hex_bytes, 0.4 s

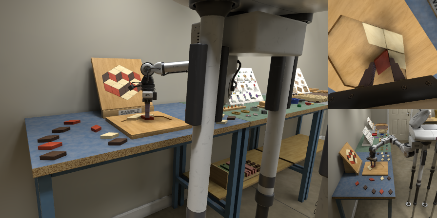R -76 260 1045, -1 100 0, -6 0 100, 37. Base. Camera 300, 1 21 98, 100 -2 0

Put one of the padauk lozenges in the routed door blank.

800800800800800800868800800800
